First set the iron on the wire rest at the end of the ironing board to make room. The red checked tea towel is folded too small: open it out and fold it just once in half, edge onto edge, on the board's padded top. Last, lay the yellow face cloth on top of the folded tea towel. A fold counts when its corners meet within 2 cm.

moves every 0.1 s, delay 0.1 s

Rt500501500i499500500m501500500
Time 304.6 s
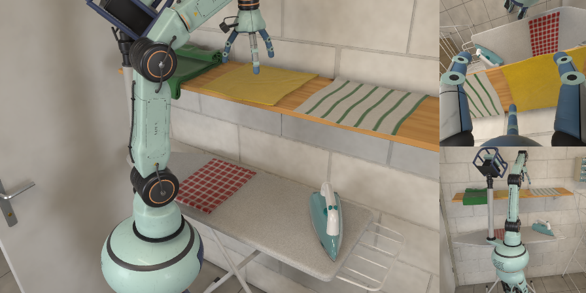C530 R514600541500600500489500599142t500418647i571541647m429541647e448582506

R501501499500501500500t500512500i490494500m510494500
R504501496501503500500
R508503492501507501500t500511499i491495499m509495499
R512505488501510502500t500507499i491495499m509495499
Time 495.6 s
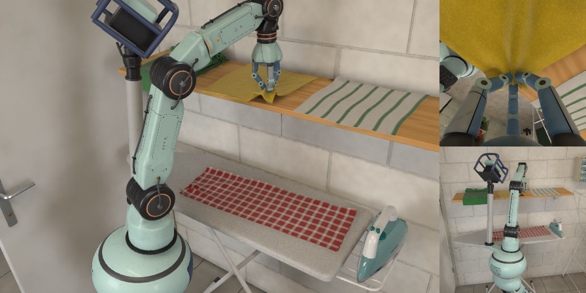C530 R527626554500600500592500461004t500492647i509506647m491507647e459597512

R495484498
R496489499
R498493499
hold
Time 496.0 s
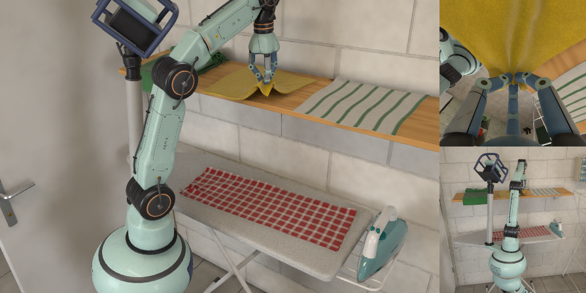C530 R525619553500600500592500461004t500492647i509506647m491507647e460598513

R500500500
hold
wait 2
R496497497501499499500
R491493494501499498500
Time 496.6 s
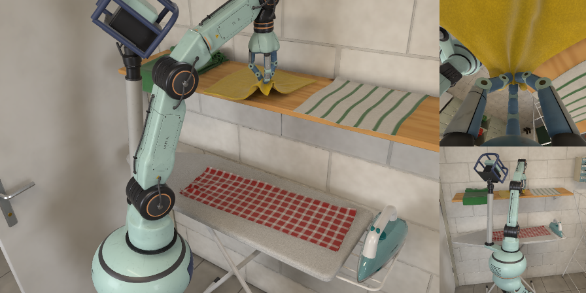C530 R525619553500600500592500461004t500492647i509506647m491507647e460598514

R483488488502498496500
R477483484503497495500
R471479479504496494500
R470478476504496493500
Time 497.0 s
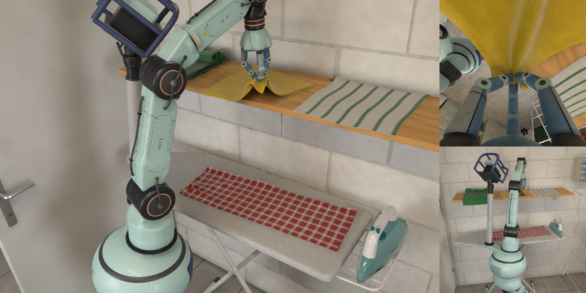C530 R519614549505600503593496464004t500492647i509506647m491507647e451595508

R473479473502495494500
R478482470500494495500
R485485466499494495500
R489488463497494496500
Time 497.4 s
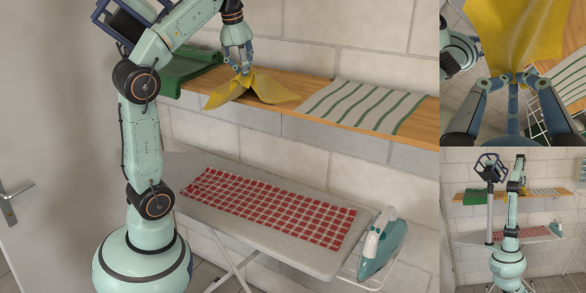C530 R507605537515599508595488471004t500492647i509507647m491507647e436592498

R491489462496494497500
R493490461496494497500
R497491463496494496500
R502492464495494496500
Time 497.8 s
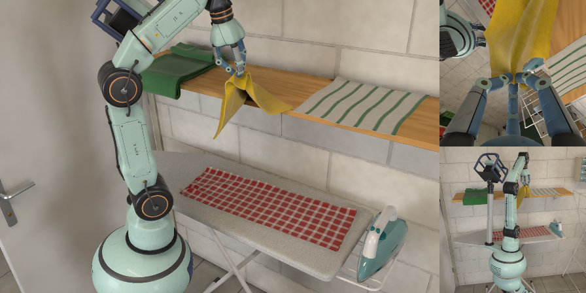C530 R503600520520598505596482481004t500492647i508507647m490507647e426593496

R509494468495494497500
R516496470495495497500
R520496471496495496500
R522497471496495496500
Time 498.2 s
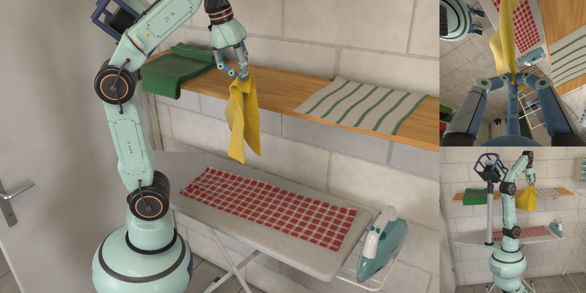C530 R506597505524597502597476490004t500493647i508507647m490506647e424592502

R523497471495495496500
R523497472495495496500
R522497472496495495500
R521498472496495495500
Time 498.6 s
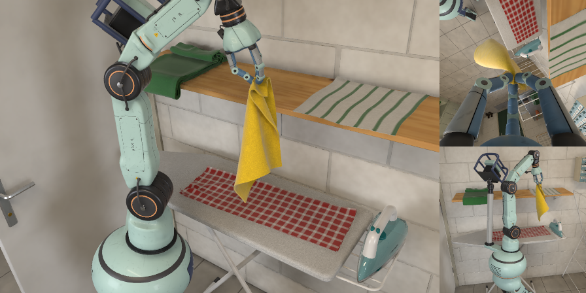C530 R515595492530595498595470500004t500493647i508507647m490506647e432592505

R519497474496496496500
R517498478496496497500
R513499485
R507499491498499498500
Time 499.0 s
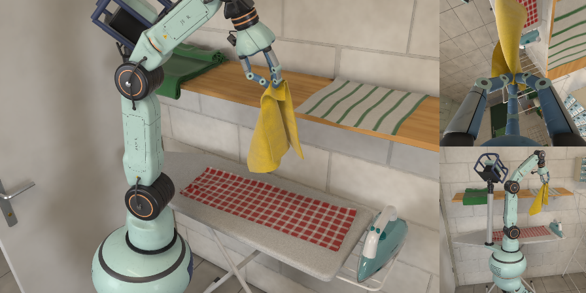C530 R524594481535594496593465508004t500493647i508507647m490506647e439593504

R503499496
hold
R500500500
hold
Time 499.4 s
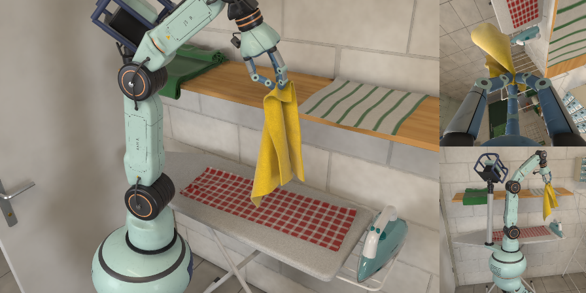C530 R525594478537593494593464509004t500493647i508507647m490506647e441593503

hold
hold
hold
hold
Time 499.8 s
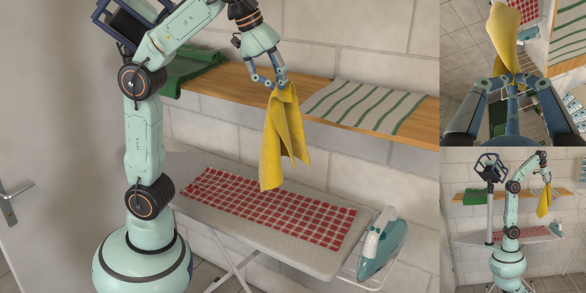C530 R525594478537593494593464509004t500493647i508507647m490506647e441593504

hold
hold
hold
hold
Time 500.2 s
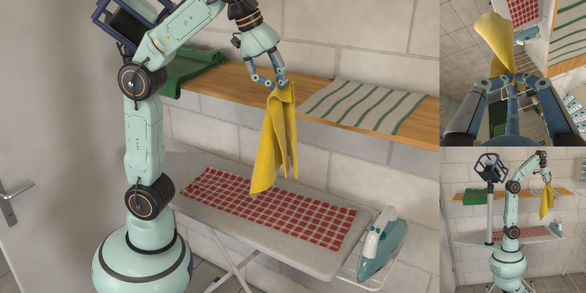C530 R525594478537593494593464509004t500493647i508507647m490506647e440593504

hold
hold
hold
hold
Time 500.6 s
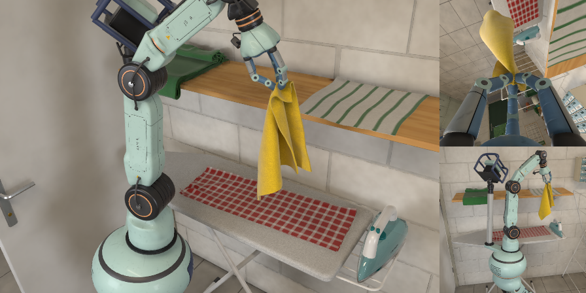C530 R525594478537593494593464509004t500493647i508507647m490506647e440593504

hold
hold
hold
hold
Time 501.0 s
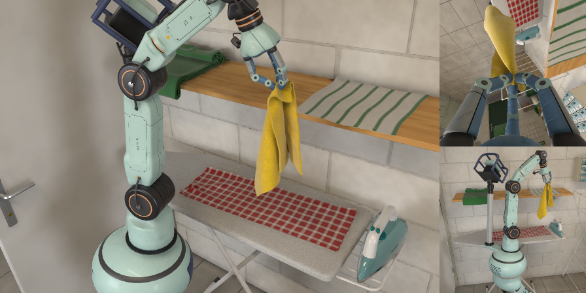C530 R525594478537593494593464509004t500493647i508507647m490506647e440593504

hold
hold
hold
hold
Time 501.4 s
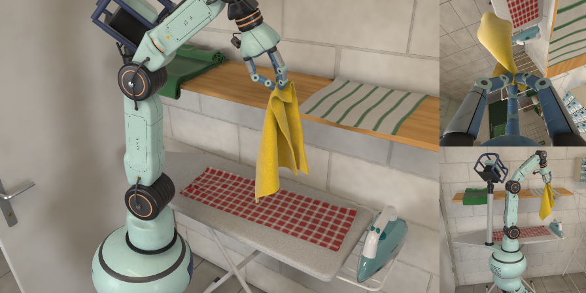C530 R525594478537593494593464509004t500493647i508507647m490506647e440593504

hold
hold
hold
hold
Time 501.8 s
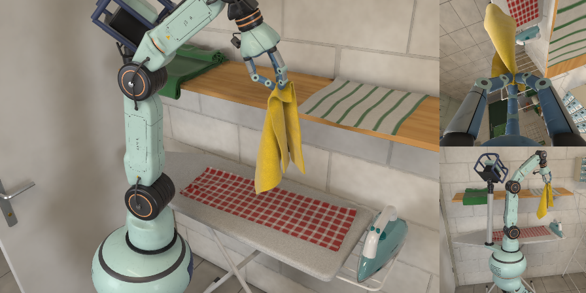C530 R525594478537593494593464509004t500493647i508507647m490506647e440593504

hold
hold
hold
hold
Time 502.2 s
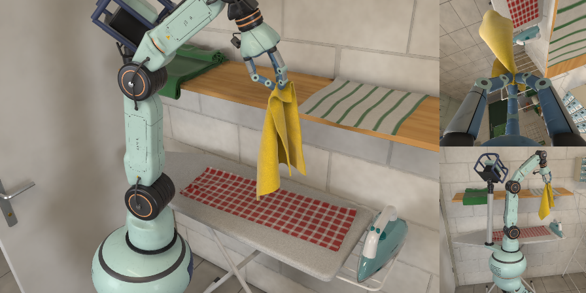C530 R525594478537593494593464509004t500493647i508507647m490506647e440593504

hold
hold
hold
hold
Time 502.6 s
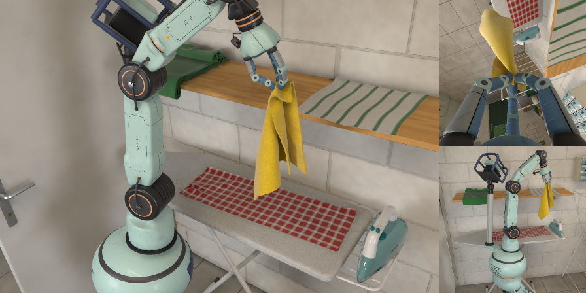C530 R525594478537593494593464509004t500493647i508507647m490506647e440593504

hold
hold
hold
hold
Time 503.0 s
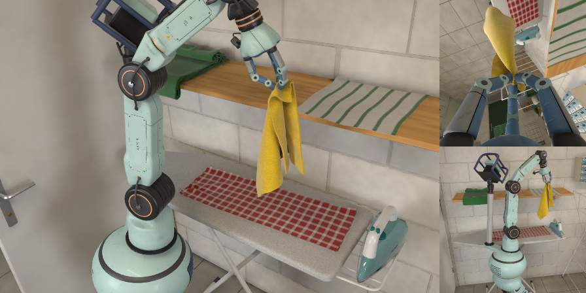C530 R525594478537593494593464509004t500493647i508507647m490506647e440593504

hold
hold
hold
hold
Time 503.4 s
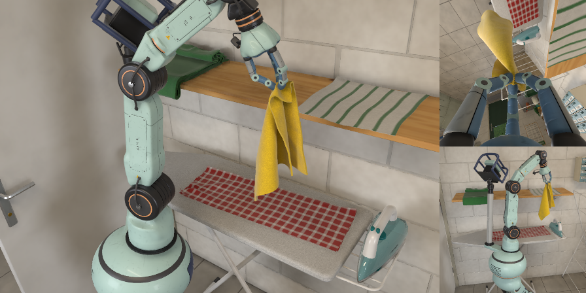C530 R525594478537593494593464509004t500493647i508507647m490506647e440593504

hold
hold
hold
hold
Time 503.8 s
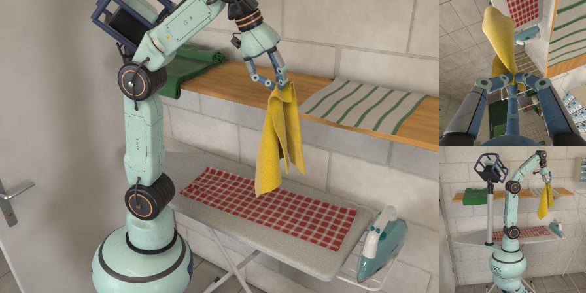C530 R525594478537593494593464509004t500493647i508507647m490506647e440593504

hold
hold
hold
R500503500e501503500
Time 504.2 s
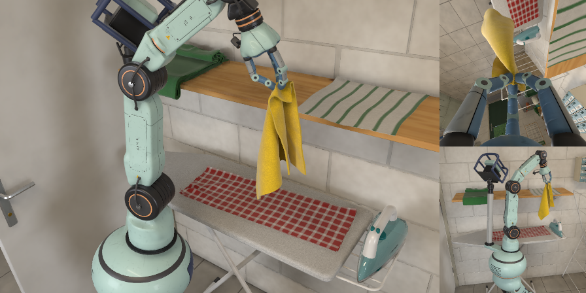C530 R525594478537593494593464509004t500493647i508507647m490506647e440593504

R500508500e502508500
R500513500e503515500
R499517500500499500500e503520499
R500522500e502523500
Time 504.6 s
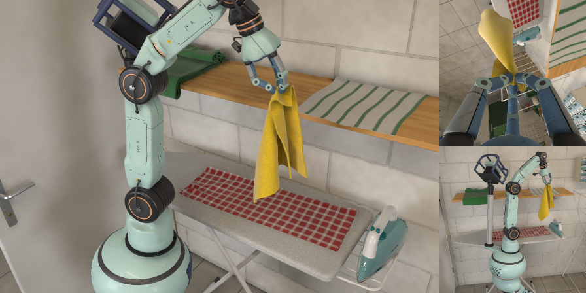C530 R526598478537593494593464509004t500493647i508507647m490506647e441596504

R500525500e498522501
R500525500e496521502
R500521500e499520501
R500519500e501520501
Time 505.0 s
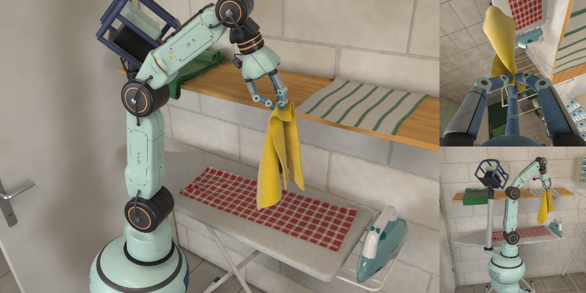C530 R526609478536593495593464510004t500493647i508507647m490506647e440606504

R501520500e501520501
R500520500e500519501
R500519500e500519501
R500519500e500519501
